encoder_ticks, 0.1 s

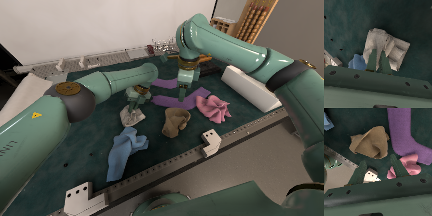R joints 94 39 -70 106 139 -135 53, 487 -177 984, 0 0 -100, 89 -45 0, 60. L joints 98 -13 -114 39 142 -130 115, 551 56 858, -17 51 -84, 25 -81 -54, 8. Torso joints 259. Base. Camera 175 -18 1290, 63 -15 -76, -22 -97 0
3115,2492,1247,3256,3629,513,2652,60,3162,1899,750,2490,3663,567,3354,8,259,0,0,2048

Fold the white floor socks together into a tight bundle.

3115,2491,1247,3256,3628,513,2652,60,3117,1836,737,2368,3642,550,3317,5,259,0,0,2048
